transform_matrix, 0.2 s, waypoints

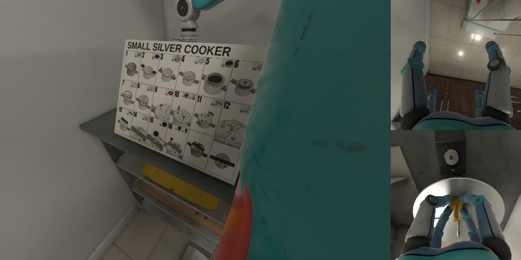R 438 -580 130, -1 0 -100, -74 -68 0, 21, tips 0 -16 123, 16 0 123, 0 18 124, -18 0 124. L 301 297 156, 0 0 -100, -50 -87 0, 126, tips 0 73 123, 73 0 123, 0 -73 123, -73 0 123. Base. Head -60 38. Camera 119 -75 292, 39 -68 -62, -87 -50 0
right matrix: 0.677 -0.736 -0.009 0.438 -0.736 -0.677 0.002 -0.580 -0.008 0.005 -1.000 0.130; gripper: 0.021; thumb: 0.000 -0.016 0.123; index: 0.016 0.000 0.123; middle: 0.000 0.018 0.124; ring: -0.018 0.000 0.124
left matrix: 0.866 -0.499 0.000 0.301 -0.499 -0.866 0.003 0.297 -0.001 -0.002 -1.000 0.156; gripper: 0.126; thumb: 0.000 0.073 0.123; index: 0.073 0.000 0.123; middle: 0.000 -0.073 0.123; ring: -0.073 0.000 0.123
base: 0.000 0.000 0.000
head: -1.046 0.662

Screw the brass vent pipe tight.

right matrix: 0.680 -0.733 -0.008 0.439 -0.733 -0.680 0.003 -0.579 -0.008 0.004 -1.000 0.131; gripper: 0.026; thumb: 0.000 -0.019 0.123; index: 0.020 0.000 0.123; middle: 0.000 0.021 0.124; ring: -0.021 0.000 0.124
left matrix: 0.866 -0.499 0.000 0.301 -0.499 -0.866 0.002 0.298 -0.001 -0.002 -1.000 0.156
head: -1.044 0.663
